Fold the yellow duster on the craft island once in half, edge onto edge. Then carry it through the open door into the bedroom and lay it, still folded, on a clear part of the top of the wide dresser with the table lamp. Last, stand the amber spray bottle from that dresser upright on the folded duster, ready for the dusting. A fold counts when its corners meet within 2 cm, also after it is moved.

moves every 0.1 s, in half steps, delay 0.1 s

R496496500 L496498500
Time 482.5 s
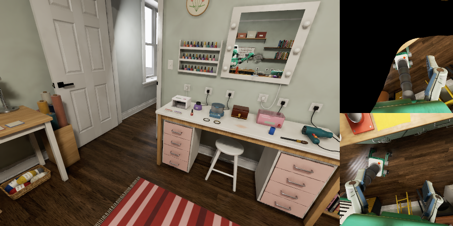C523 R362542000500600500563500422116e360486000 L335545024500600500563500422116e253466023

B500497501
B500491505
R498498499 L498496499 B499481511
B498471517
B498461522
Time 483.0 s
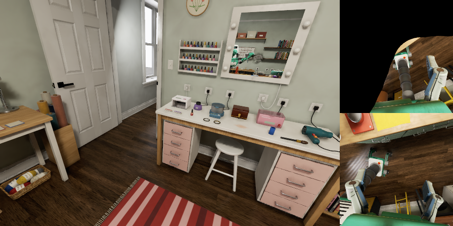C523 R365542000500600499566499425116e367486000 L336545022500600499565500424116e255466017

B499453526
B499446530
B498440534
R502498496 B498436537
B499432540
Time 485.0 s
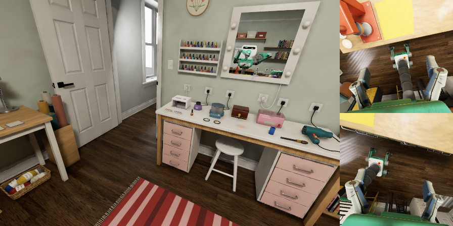C523 R430542000500600500590500456116e464485000 L376545000500600500590500456116e301465000

hold
hold
hold
R499504502500494500460 L502502496500506500460 B500500500
R491508509500488500460 L501508498500512500460
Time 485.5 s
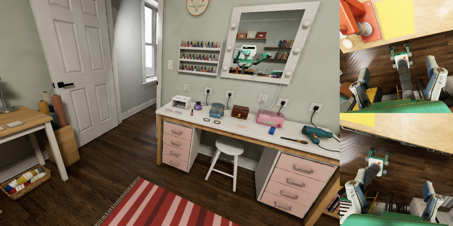C523 R430542000500600500591500458116e465486000 L375545000500600500589500455116e302466000

R479518523500476500460 L497518503500524500460
R471528535500466500500 L494526504500536500500
R464538547500454500460 L494536504500546500460
R459544554502446501482e494514572 L496542505501554498471
R458548556502444501500e495520576 L496544505501558498500
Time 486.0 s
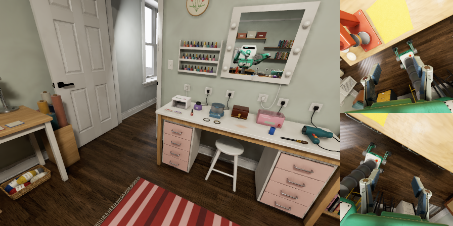C523 R423551000500600499599500490076e463486000 L375553000499600500569500427076e301469000

R458548556502444501500e492522577 L496544505500558500500
R458548556503442499500e487522578 L497544503500558500500
R459548554503442499500e484526576 L497544503500558500500
R459548554502444501500e482530575 L497542503500558500500
R458548556500444500500e480534574 L498544504501558498500
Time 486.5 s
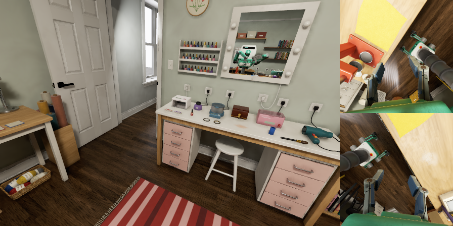C523 R412566000500600500589500545060e459492000 L375566000499600500517500401060e301475000

R458548556502442501500e478536574 L499542506501558498500
R458548556502442501500e476538570 L499542508500558500500
R462546555502444501500e475542566 L500540509500556500500
R469548556502446501500e474546563 L501542512500556500500
R479554563502454501500e474552563 L506546522501548498500
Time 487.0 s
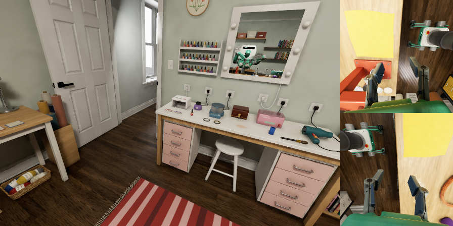C523 R403578000499600500560501580059e452502000 L376577000500600500471500404060e301484000

R490560572503466499500e470554563 L511556533501538498500
R503566582501480498500e466560562 L522568554500522500500
R518570589e463564558 L530578570
R527570586e466570553 L534576581
R528566580 L534570576
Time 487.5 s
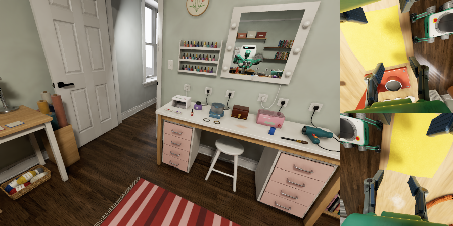C523 R406598000500600499545501589060e444517000 L384597005499600499454499411060e309503000

R521560557 L525560557
R511554533 L515554535
R505540513 L506540516
R501528503 L501530503
L496514498
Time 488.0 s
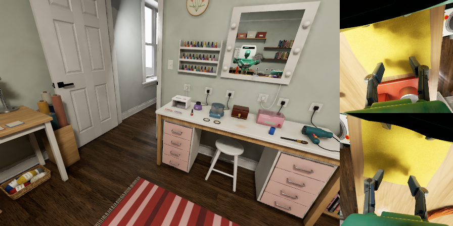C523 R409609001500600499545501589060e439527000 L387609012500600500454499411060e316518000

R499502497
hold
hold
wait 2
R496494498 L497494497
R495492496 L495494496
